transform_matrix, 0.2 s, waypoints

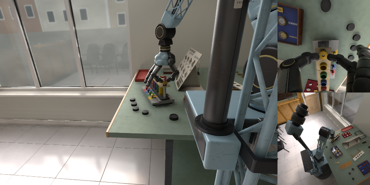R 486 303 147, 0 0 -100, -25 97 0, 21, tips 0 -25 158, 30 107 170, 0 20 160, -30 109 169. Base. Camera -404 338 441, 92 13 -38, 12 -99 -5
matrix: -0.968 -0.250 -0.002 0.486 -0.250 0.968 0.000 0.303 0.002 0.000 -1.000 0.147; gripper: 0.021; thumb: 0.000 -0.025 0.158; index: 0.030 0.107 0.170; middle: 0.000 0.020 0.160; ring: -0.030 0.109 0.169
base: 0.000 0.000 0.000

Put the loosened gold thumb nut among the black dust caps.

matrix: -0.968 -0.251 -0.001 0.486 -0.251 0.968 -0.001 0.303 0.001 -0.001 -1.000 0.149; gripper: 0.006; thumb: 0.000 -0.018 0.155; index: 0.030 0.099 0.175; middle: 0.000 0.010 0.156; ring: -0.030 0.102 0.173
